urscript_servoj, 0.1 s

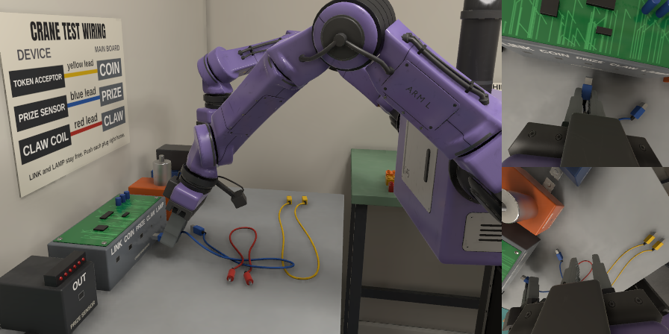R joints 133 39 52 95 -29 -96 117, 519 -199 145, -1 1 -100, -71 -70 0, 26. L joints 136 -9 29 90 -36 -35 62, 589 15 47, 42 -5 -91, -13 -99 0, 15. Torso joints 682. Base. Camera 378 843 433, 6 -96 -28, -100 -7 0
servoj([2.3130, 0.6723, 0.9033, 1.6654, -0.5048, -1.6715, 2.0418]) # right
rq_move(185) # right
servoj([2.3784, -0.1502, 0.4986, 1.5715, -0.6353, -0.6028, 1.0746]) # left
rq_move(214) # left
set_torso([0.682])
set_base([0.000, 0.000, 0.0000])

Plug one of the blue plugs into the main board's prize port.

servoj([2.3415, -0.1376, 0.5018, 1.5128, -0.6157, -0.6421, 1.0509]) # left
rq_move(255) # left
set_base([0.000, 0.000, -0.0002])
